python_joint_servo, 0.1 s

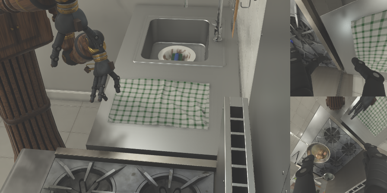R joints 110 -22 7 8 -115 -65, 666 29 583, 0 0 -100, 0 100 0, 126, tips 0 -75 145, 23 74 147, 0 74 147, -23 74 147. L joints 2 1 133 4 -107 -63, 486 226 206, 46 -5 -89, -36 90 -24, 69, tips 0 44 145, 23 -100 131, 0 -43 147, -23 -102 129. Torso joints 938. Camera 1598 -367 1225, -63 43 -64, 59 80 -4
right.servo_j([1.924, -0.388, 0.117, 0.145, -2.012, -1.143])
right.gripper.move(0.126)
right.move_thumb(0.000, -0.075, 0.145)
right.move_index(0.023, 0.074, 0.147)
right.move_middle(0.000, 0.074, 0.147)
right.move_ring(-0.023, 0.074, 0.147)
left.servo_j([0.031, 0.012, 2.313, 0.068, -1.867, -1.098])
left.gripper.move(0.069)
left.move_thumb(0.000, 0.044, 0.145)
left.move_index(0.023, -0.100, 0.131)
left.move_middle(0.000, -0.043, 0.147)
left.move_ring(-0.023, -0.102, 0.129)
torso.move(0.938)

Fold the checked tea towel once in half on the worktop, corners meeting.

finish()
